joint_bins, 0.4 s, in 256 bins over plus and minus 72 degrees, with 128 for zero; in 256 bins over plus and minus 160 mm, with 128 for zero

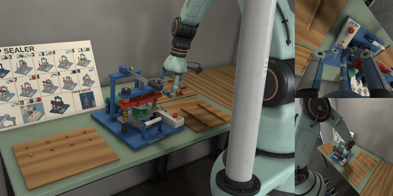R joints 10 22 118 16 36 -118, 400 -39 132, -1 15 -99, -8 99 15, 11, tips 0 -14 146, 11 6 145, -12 6 146. Torso joints 280. Base. Camera -325 650 571, 71 -57 -43, -60 -80 7

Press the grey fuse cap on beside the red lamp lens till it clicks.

126 136 129 132 119 125 0 128 128 128 128 128 128 128 128 128 128 128 128 128
